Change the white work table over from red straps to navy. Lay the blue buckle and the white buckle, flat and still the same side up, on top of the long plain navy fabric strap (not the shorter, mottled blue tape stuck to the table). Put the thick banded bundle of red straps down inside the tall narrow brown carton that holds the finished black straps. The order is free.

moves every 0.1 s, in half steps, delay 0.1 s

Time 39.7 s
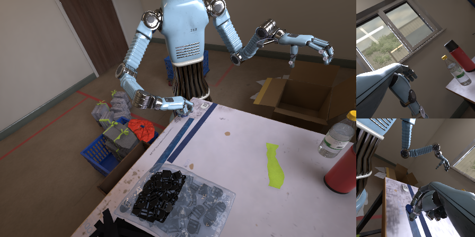C545 R486658418507600502597493521024t516568627i525608628m507610628r491562563l479561554e410619468 L626614427528591469440542568108t516477626i525345627m506345627r489344622l472344603e578642519

R544498501499554498500e470518543
R544498501499554498500
R541496499499554498500r499501498l500501498
R542496501499554498500
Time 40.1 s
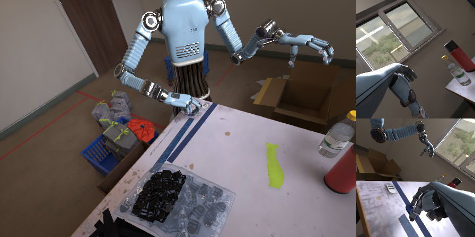C545 R494657417507600499599493486024t516568626i525608628m506610628r491562560l479561552e406621474 L626614427528591469440542568108t516477626i525345627m506345627r489344622l472344603e578642518

R544500503498552499500
R544502503498550499500r500502499
R542504501497544497500
R533510501498528499500
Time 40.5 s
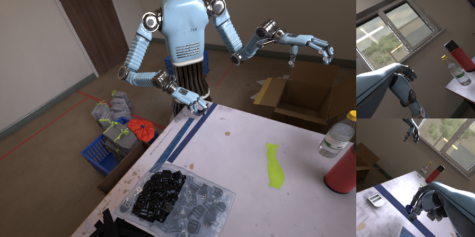C545 R505657417507600496584492447024t516568626i525608628m506610628r491564558l478562551e410630481 L626614428528591469440542568108t516477626i525345627m506345627r489344622l472344603e578642519

R523518502
R511514501500502500500
R502506501
hold
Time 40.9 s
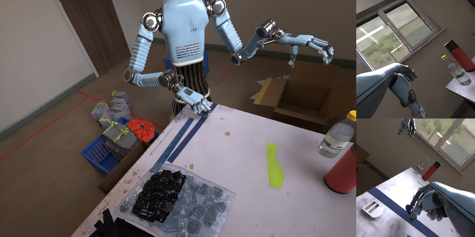C545 R508660418506600495581492443024t516568626i525608628m506610628r491564558l478562551e414634482 L626614428528591469440542568108t516477626i525345627m506345627r489344622l472344603e578642519

hold
R500508500
R499516498t501508499i500495498m500493497r499501499
R499522498t501507499
R500522500498502501500t501506499i500496499
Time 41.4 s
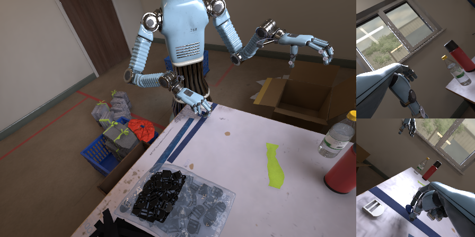C545 R508662417506600495582492443024t516568626i525608628m507610628r490565558l478562551e414634483 L626614427528591469440542568108t516477626i525345627m506345627r489344622l472344603e578642519

R501520502m500493498
R500516500t501505499i500497499m500495498
Rt500502500i500499500m500498500
R500502500t500499500i500501500m500501500
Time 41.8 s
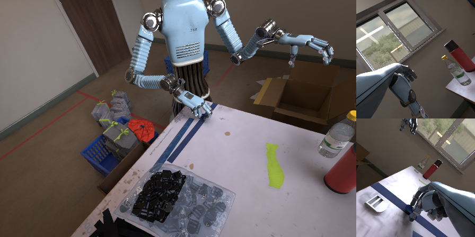C545 R508666417506600495581492442025t516568626i526608627m507610628r490565558l478562551e414635484 L626614428528591469440542568108t516477626i525345627m506345627r489344622l472344603e578642519

Rt500497500i500504500m500504500
Rt500495501i500506500m500506500
Rt500487501i500515500m500513500r500499506l501499505
Rt500489501r500499505l501499504
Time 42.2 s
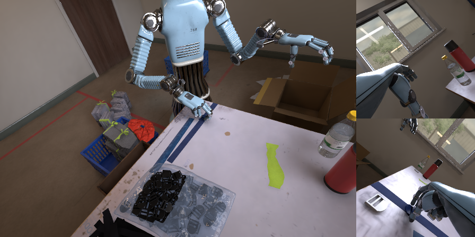C545 R508667417506600495581492442031t516565627i526612627m507614628r490565558l478562551e415636484 L626614427528591469440542568108t516477626i525345627m506345627r489344622l472344603e578642519

Rr500499509l501499508
Rr500500505l501500504
Rr500502504l501501504
Rr500500503l501500502
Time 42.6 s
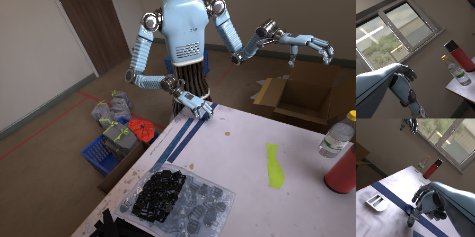C545 R508667417506600495581492442053t516554628i526624628m507624628r490564567l479561559e415636484 L626614427528591469440542568108t516477626i525345627m506345627r489344622l472344603e578642519

Rr500500503l501500502
Rl501500502
Rr500500502
Rr500499502l501500501
R501498502
R501488502
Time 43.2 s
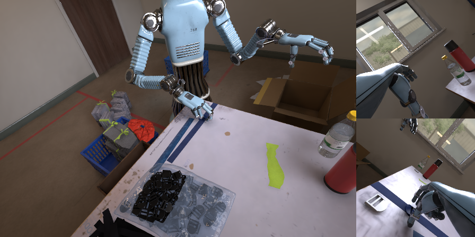C545 R508667417506600495581492442054t516554628i526624628m507624628r491563571l479561562e415636484 L626614427528591469440542568108t516477626i525345627m506345627r489344622l472344603e578642519

R501476502t500498500i500502500m500502500
R500460508
R502450522t500498500
R507456556502502499500
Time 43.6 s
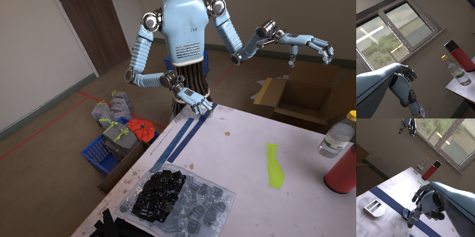C545 R508658420506600494581492442057t516553628i526626628m507626628r491563572l479561562e414634483 L626614427528591469440542568108t516477626i525345627m506345627r489344622l472344603e578642519

R513470586
R516480591500504500500
R515486581e515530541
R511490557
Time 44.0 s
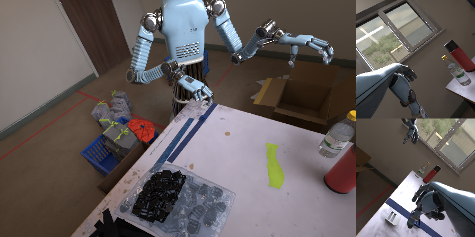C545 R511653436506600494579491440057t516552628i526626628m507626628r491563572l479561562e414638489 L626614428528591469440542568108t516477626i525345627m506345627r489344622l472344603e578642519

R505494534
R502498516
R502500506500500500500
hold
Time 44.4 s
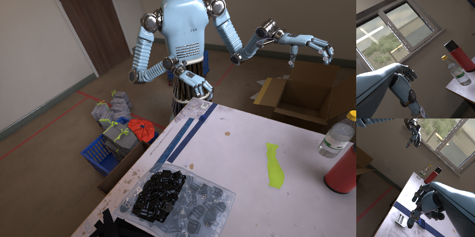C545 R512652442506600494579491440057t516552628i526626628m507626628r491563572l479561562e416641494 L626614427528591469440542568108t516477626i525345627m506345627r489344622l472344603e578642518

hold
R500514500t500504500i500496500m500496500
R499528498t500503500i500498500m500498499r500500499
R502542499t500503500i500497500m500497500r499500500
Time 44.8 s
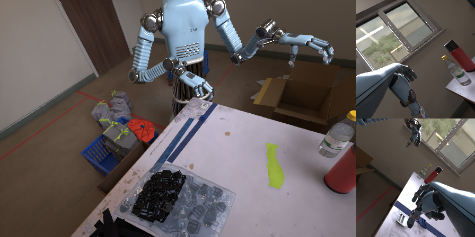C545 R512655442506600494579492440054t516554628i526624627m507624628r491563572l479561562e416641494 L626614427528591469440542568108t516477626i525345627m506345627r489344622l472344603e578642518

R505550503t500503500i500498500m500498500r500500499l501500499
R505546503t501500500i500499500m500499500r500500501l501500500
R502534501t501500500r500500501
R502528499t500499500
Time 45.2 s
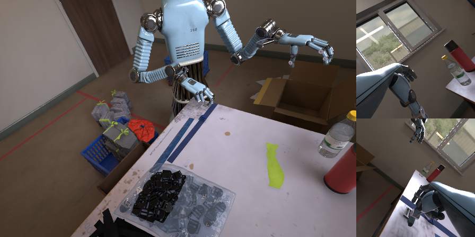C545 R513664442506600494579492440050t516556628i526622627m507622627r491563572l480561562e415643499 L626614428528591469440542568108t516477626i525345627m506345627r489344622l472344603e578642518

R502522499
R500514500
Rr500500499
hold
Rt500505500i500495500m500495500
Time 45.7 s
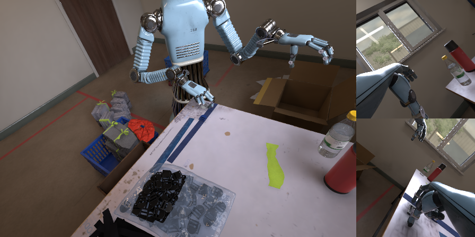C545 R513668442506600494579491440050t516555628i526622627m507622627r490563572l480561562e416643501 L626614428528591469440542568108t516477626i525345627m506345627r489344622l472344603e578642518

hold
Ri500495500m500495500
R500504500t500504499i500495500m500495500
Rt500504499i500495500m500495500
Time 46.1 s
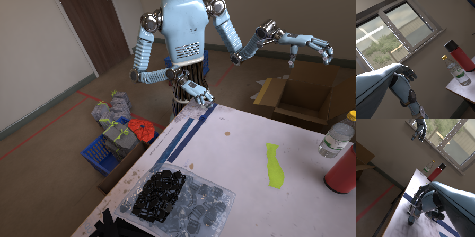C545 R513668442506600494579492440042t516559628i526617628m507617627r491563572l480561562e416643501 L626614428528591469440542568108t516477626i525345627m506345627r489344622l472344603e578642518

Rt500504499i500495500m500495500
Rt500505499i500495500m500495500
Rt500505500i500495500m500495500
Rt500501500i500499500m500499500
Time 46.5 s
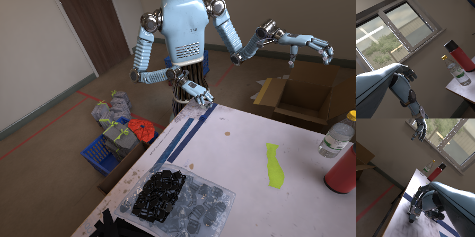C545 R513668442506600494579491440029t516565627i526610628m507610627r491563572l480561562e416643501 L626614428528591469440542568108t516477626i525345627m506345627r489344622l472344603e578642518

Rt500504500i499498500m500498500r500500499l500500499
Rt501508499i499496499m500496499r500499496l500500497
Rt501511499i499494499m500494499l501500496
Rr500500496
Rt501508499i499494499r500500496l501500497
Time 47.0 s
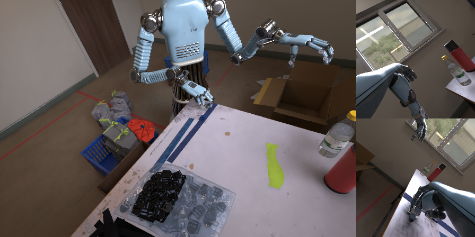C545 R514668442507600494579491440026t516568627i525609627m507610627r491562568l480561559e416643501 L626614428528591468440542568108t516477626i525345627m506345627r489344622l472344603e578642518

Rt500505499i500496500r500500496l501500497
Ri500496500r500500496l500500497
Rt500506499i500496500l500501497
hold
Rt501508499i499495500m499494499r499501498
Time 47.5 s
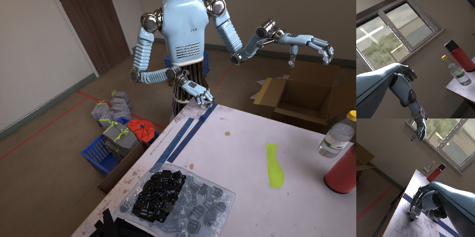C545 R514668442507600494579491440025t516567627i526608627m507610628r491562563l479561555e416643501 L626614428528591469440542568108t516477626i525345627m506345627r489344622l472344603e578642519

hold
Rt501509499m499493498r499501498l500500498
R498504501
R496496501t501509498i500494499m500492497r500501498l500500498
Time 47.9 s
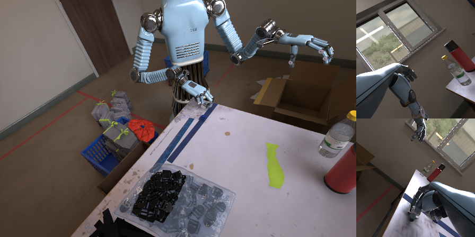C545 R514668442507600494579491440025t516568627i525609627m507610628r490563561l479562553e416643501 L626614428528591468440542568108t516477626i525345627m506345627r489344622l472344603e578642518

R496482501
R500460500r500501498
R507448494
R525458479502498499500
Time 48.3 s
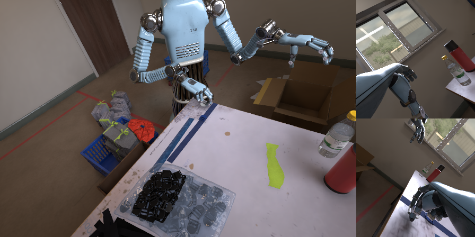C545 R514660442506600494579491440025t516568626i526608628m507610628r491564559l478562552e416643497 L626614428528591468440542568108t516477626i525345627m506345627r489344622l472344603e578642518

R541478468502494499500r499501499l501500499
R532500473
R517514485498498501500
R505512495
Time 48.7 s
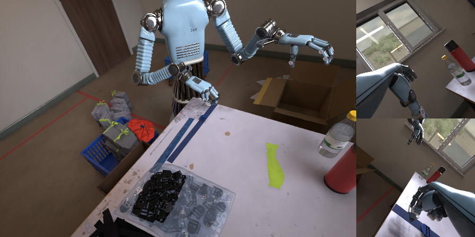C545 R520659436506600495581492442025t516568626i526608628m507610628r490564558l478562551e422642490 L626614427528591469440542568108t516477626i525345627m506345627r489344622l472344603e578642518

hold
hold
hold
R502508499500498500500t501508499i499495499m499493498
R503518497t501507499i499496499
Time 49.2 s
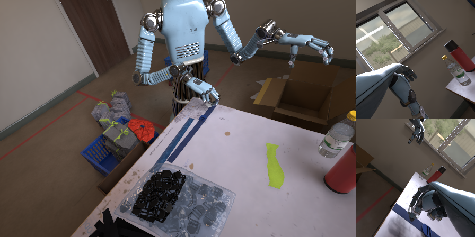C545 R520660436507600494581491442025t516568626i526608628m507610628r490564558l478562551e422642490 L626614427528591469440542568108t516477626i525345627m506345627r489344622l472344603e578642518

R503524497t501506499m500494498
R504524499
R502522499i500496499
R502516499t500504499i500497499m500496498
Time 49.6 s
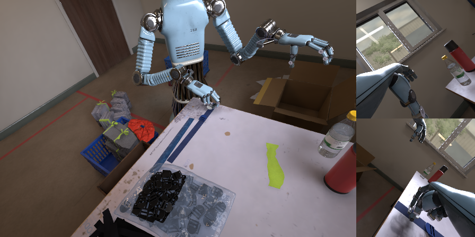C545 R521665435506600495582492443025t516568626i525608627m507610628r490564558l478562551e422643491 L626614428528591469440542568108t516477626i525345627m506345627r489344622l472344603e578642518

R500508500t500501500i500499500m500498500l500501500
R500502500t500499500i500501500m500501500l500500501
Rt500497500i500504500m500503500l500499500
Rt500495501i500506500m500506500l501499500
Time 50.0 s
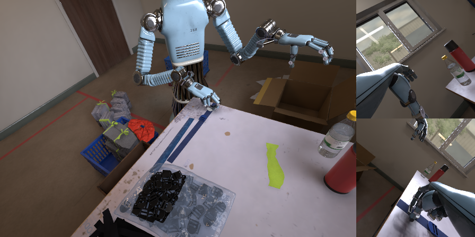C545 R521667435506600495582492443026t516567626i526608627m507610628r490564558l478563551e423643492 L626614427528591469440542568108t516477626i525345627m506345627r489344622l472344603e578642518

Rt500486502i500515500m500514500r500499506l502498504
Rt500488501i500512500m500511499r500499505l501499503
Rt500493500r500499509l501499507
Rl501500505
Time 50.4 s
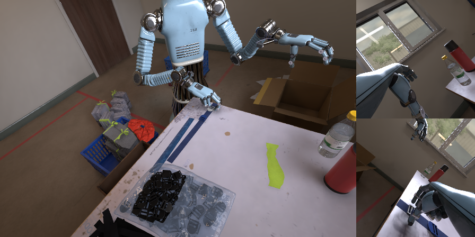C545 R521667435506600495582492443052t516555628i526623628m507623627r490563563l478561555e423643492 L626614428528591469440542568108t516477626i525345627m506345627r489344622l472344603e578642518

Rr500500506l501500503
Rl501500502
Rr500500503l501500502
hold
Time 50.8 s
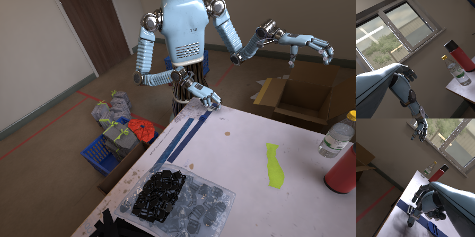C545 R521667435506600495582492443052t516555628i526623627m507624627r490563571l479560561e423643492 L626614428528591469440542568108t516477626i525345627m506345627r489344622l472344603e578642518

Rl501501502
hold
R500498500
R500484500l501500501
R500466500t500494500i500506500m500505500
R495446495t500485500i500514500m500514500
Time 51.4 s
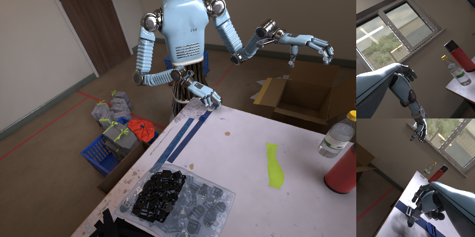C545 R521663435507600494581491443055t516554628i526625627m507625627r490563572l479561563e423643490 L626614427528591469440542568108t516477626i525345627m506345627r489344622l472344603e578642518

R483428490i500513500
R461420479
R440422470
R429426465502498499500
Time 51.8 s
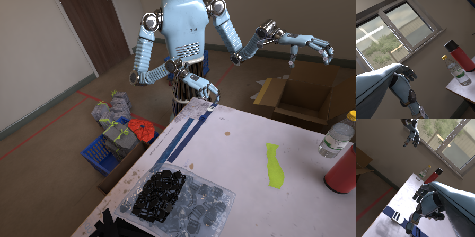C545 R516649432507600494581491443081t516541628i526638628m507638627r490563572l479561563e420639484 L626614428528591468440542568108t516477626i525345627m506345627r489344622l472344603e578642519

R431430465
R447448473
R467468484
R484486494
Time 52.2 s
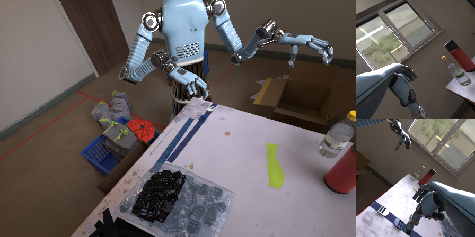C545 R503636426507600495582491443081t516540628i526638628m507638627r490563572l479561563e409629478 L626614427528591468440542568108t516477626i525345627m506345627r489344622l472344603e578642518

hold
hold
R500500500
hold
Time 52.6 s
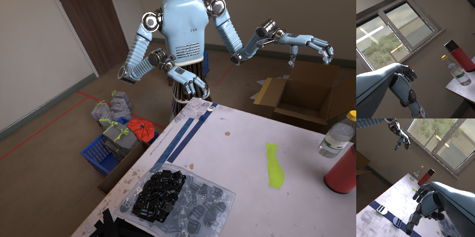C545 R502635425507600495582492443081t516540628i526638628m507638627r490563572l479561563e408627478 L626614428528591469440542568108t516477626i525345627m506345627r489344622l472344603e578642518

hold
hold
hold
hold
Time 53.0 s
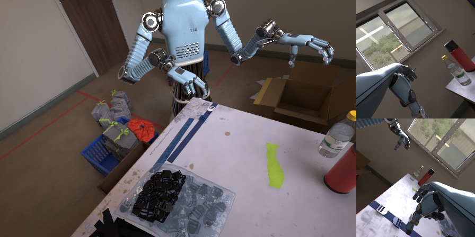C545 R502635425507600495582492443081t516540628i526638628m507638627r490563572l479561563e408627478 L626614428528591469440542568108t516477626i525345627m506345627r489344622l472344603e578642518

done
